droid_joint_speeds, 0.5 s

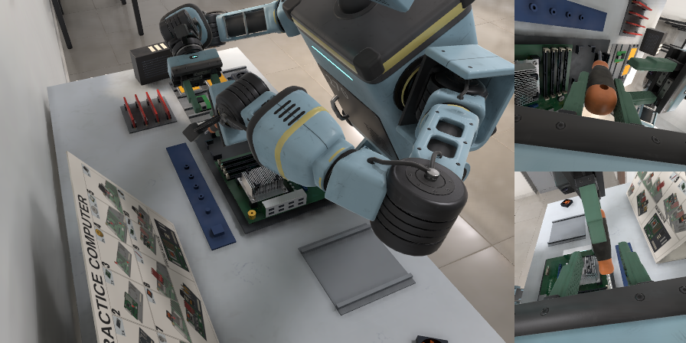R joints 93 43 -51 119 -73 55 -26, 448 -31 230, 0 91 -42, 100 0 0, 48. L joints 129 44 -89 117 116 -48 67, 448 23 214, 0 -74 -67, 0 -67 74, 31. Torso joints 359. Base. Camera 659 735 732, -29 -69 -66, -92 40 -2

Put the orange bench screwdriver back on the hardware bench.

[0.03, -0.16, -0.15, -0.04, -0.18, -0.10, 0.09, 0.53, 0.00, 0.00, 0.00, 0.00, 0.00, 0.00, 0.00, 1.00, 0.000, 0.000, 0.000, 0.000]
